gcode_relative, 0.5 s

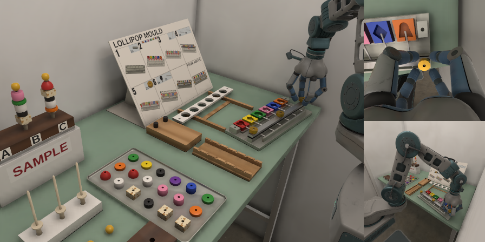R 425 -364 911, 0 0 -100, -84 -55 0, 37, tips 0 -28 157, 28 0 158, 0 28 157, -28 0 158. Base. Camera 143 758 1434, 51 -68 -52, -79 -62 4

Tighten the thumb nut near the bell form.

G91 G1 X0.4 Y0.3 Z0.0 A0.4 B-0.1 C54.7 S36.9
